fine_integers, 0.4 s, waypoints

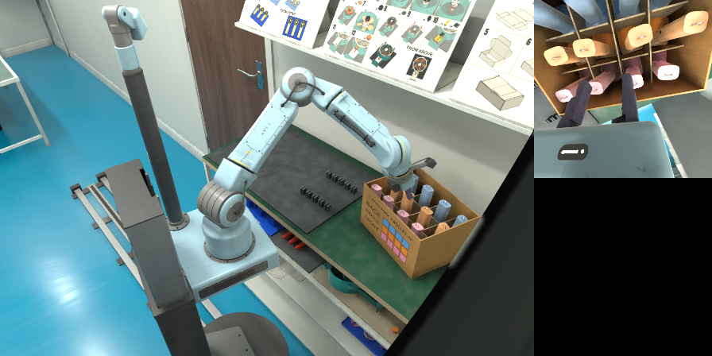R 591 -207 221, 37 -11 -92, -8 -99 8, 47. Base. Camera -179 -881 1085, 32 71 -63, 89 -46 -7
59079,-20654,22066,29872,-1000,5777,4708,0,0,0

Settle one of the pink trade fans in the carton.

55762,-15556,20339,29169,-2049,5451,4708,-2,-9,1
